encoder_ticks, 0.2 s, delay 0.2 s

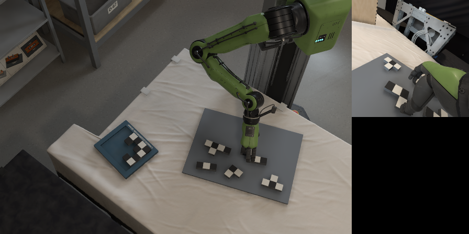R joints -38 42 132 -62 68, 311 -309 77, 8 9 -99, 86 -51 2, 69, tips 15 5 124, 24 89 126, 7 89 126, -10 40 66. Torso joints 725. Base. Camera 1036 -834 1753, -50 14 -86, 30 95 -1
1621,2525,3545,1339,2825,69,15,5,124,24,89,126,7,89,126,-10,40,66,725,0,0,2048

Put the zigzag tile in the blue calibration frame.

1617,2524,3546,1340,2824,70,15,5,124,24,88,125,7,89,126,-10,40,66,725,0,0,2048
